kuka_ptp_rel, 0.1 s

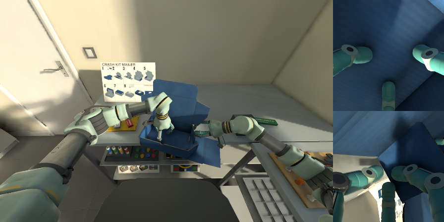R joints 37 54 -46 104 -98 56 98, 506 -170 894, 30 77 -56, -18 62 76, 14, tips 0 -16 147, 12 6 146, -13 8 146. L joints 74 14 -82 87 -144 114 80, 508 22 866, 2 1 -100, 70 71 2, 55, tips 0 42 146, 29 -14 144, -29 -16 144. Torso joints 369. Base. Head 0 42. Camera 106 -2 1411, 74 0 -67, 0 -100 0

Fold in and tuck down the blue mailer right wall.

R: PTP_REL {A1 1.38, A2 -2.10, A3 -1.24, A4 0.92, A5 -7.25, A6 0.62, A7 6.54}
R: GRIP(15.1)
L: PTP_REL {A1 -0.03, A2 0.08, A3 0.04, A4 -0.04, A5 0.04, A6 -0.06, A7 -0.10}
L: GRIP(65.6)
SET_base({forward -0.1, left -0.4, turn_left -0.08})
